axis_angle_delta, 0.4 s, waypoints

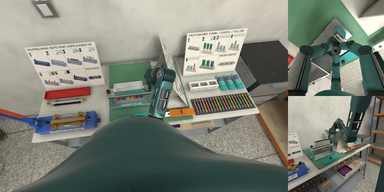R 502 -90 160, 10 14 -98, -96 -24 -13, 17, tips 0 -17 153, 15 9 152, -14 8 151. Base. Head -7 62. Camera 93 -8 824, 47 -6 -88, -12 -99 0

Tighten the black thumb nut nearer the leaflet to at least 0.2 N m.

position: 0.1 0.0 0.0; rotation: 0.12 -0.09 -0.99 0.3; gripper: 1.8; thumb: 0.0 -0.1 0.0; index: 0.1 0.0 0.0; middle: -0.1 0.0 0.0
